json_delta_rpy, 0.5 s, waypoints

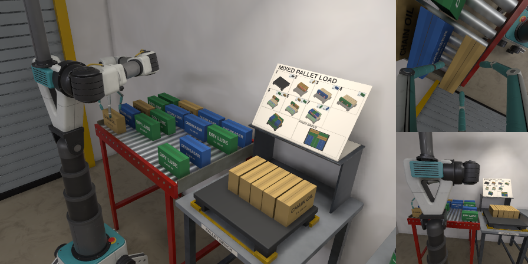R 420 311 938, 4 16 -99, -99 14 -1, 102, tips 0 -57 199, 50 29 199, -50 28 200. Base. Camera -514 -1198 1674, 67 59 -46, 66 -75 0

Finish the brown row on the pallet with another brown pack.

{"arm": {"position": {"x": 3.5, "y": -0.2, "z": -42.8}, "rotation": {"roll": 0.4, "pitch": -0.4, "yaw": 0.0}, "thumb": {"thumb_x": 0.0, "thumb_y": 0.2, "thumb_z": 0.7}, "index": {"index_x": 0.2, "index_y": -0.4, "index_z": 0.0}, "middle": {"middle_x": -0.4, "middle_y": 0.5, "middle_z": 0.0}}, "base": {"forward": 0.7, "left": -0.4, "turn_left": 0.0}}
